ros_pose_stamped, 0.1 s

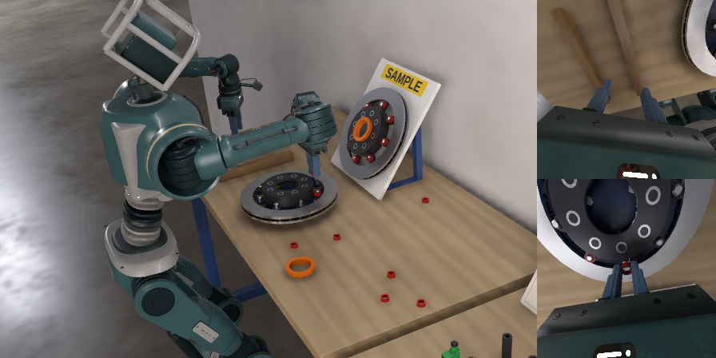R 450 -20 83, 1 0 -100, 0 100 0, 17. L 328 268 148, 1 0 -100, -52 -85 0, 52. Base. Camera -235 -1625 968, 29 84 -45, 92 -38 -13
right_pose: {position: {x: 0.4503, y: -0.0196, z: 0.0834}, orientation: {x: 0.001, y: 1.000, z: 0.001, w: 0.003}}
right_gripper: {position: 0.0173}
left_pose: {position: {x: 0.3277, y: 0.2684, z: 0.1477}, orientation: {x: -0.963, y: 0.271, z: -0.003, w: 0.001}}
left_gripper: {position: 0.0517}
base: {forward: 0.0000, left: 0.0000, turn_left: 0.000}

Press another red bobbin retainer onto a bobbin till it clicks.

right_pose: {position: {x: 0.4500, y: -0.0198, z: 0.0814}, orientation: {x: 0.000, y: 1.000, z: 0.001, w: 0.003}}
right_gripper: {position: 0.0076}
left_pose: {position: {x: 0.3274, y: 0.2685, z: 0.1477}, orientation: {x: -0.963, y: 0.271, z: -0.003, w: 0.001}}
